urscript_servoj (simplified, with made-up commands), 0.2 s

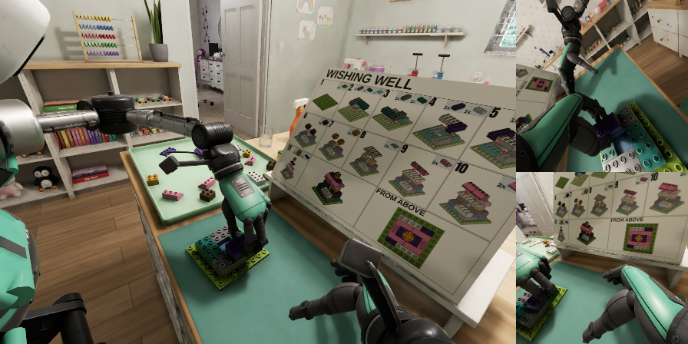R joints 91 108 -84 125 -51 32 -173, 462 -292 64, 0 70 -72, 100 0 0, 96, tips 15 -12 123, 21 106 124, 4 106 125, -13 107 122, -28 104 102. L joints 104 22 -86 103 95 -55 -13, 446 -126 45, 0 -3 -100, 2 100 -3, 26, tips 15 -25 124, 24 -66 125, 6 -66 125, -10 -43 56, -22 -41 51. Torso joints 107. Camera 222 -382 393, 62 62 -48, 72 -70 4
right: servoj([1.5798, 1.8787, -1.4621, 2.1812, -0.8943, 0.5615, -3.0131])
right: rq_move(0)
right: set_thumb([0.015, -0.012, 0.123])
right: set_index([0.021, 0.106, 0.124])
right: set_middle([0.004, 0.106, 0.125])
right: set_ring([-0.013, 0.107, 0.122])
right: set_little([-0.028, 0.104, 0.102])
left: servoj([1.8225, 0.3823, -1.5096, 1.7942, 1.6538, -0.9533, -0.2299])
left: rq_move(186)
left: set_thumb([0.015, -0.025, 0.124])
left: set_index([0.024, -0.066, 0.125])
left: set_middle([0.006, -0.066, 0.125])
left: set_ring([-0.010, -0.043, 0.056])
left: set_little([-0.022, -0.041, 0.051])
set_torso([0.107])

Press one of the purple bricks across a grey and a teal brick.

right: servoj([1.5796, 1.8783, -1.4617, 2.1813, -0.8950, 0.5615, -3.0123])
left: servoj([1.8197, 0.3817, -1.5097, 1.7931, 1.6535, -0.9536, -0.2315])
left: rq_move(180)
left: set_thumb([0.015, -0.024, 0.124])
left: set_index([0.024, -0.068, 0.125])
left: set_middle([0.006, -0.068, 0.125])
left: set_ring([-0.010, -0.042, 0.056])
left: set_little([-0.021, -0.041, 0.051])
